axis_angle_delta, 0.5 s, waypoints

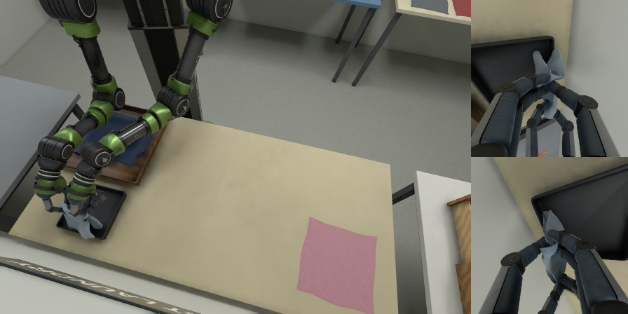R 616 -357 116, 41 -1 -91, -78 51 -36, 0, tips 0 -7 146, 12 5 147, -12 6 147. L 642 -271 137, 35 -29 -89, 79 -42 44, 0, tips 0 3 143, 12 -8 144, -12 -7 146. Base. Camera 922 214 1016, -46 7 -88, 9 100 3

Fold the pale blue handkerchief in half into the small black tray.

right position: 2.0 -0.6 0.4; rotation: -0.27 -0.96 0.00 2.9; gripper: 0.0; thumb: 0.0 2.9 -1.9; index: 0.0 -2.3 -1.3; middle: 0.0 -2.5 -1.3
left position: 2.5 -0.8 0.5; rotation: 0.12 0.97 -0.22 1.6; thumb: 0.0 -2.3 -1.5; index: 0.0 1.3 -0.6; middle: 0.0 2.2 -1.1
base: 0.0 0.0 0.0
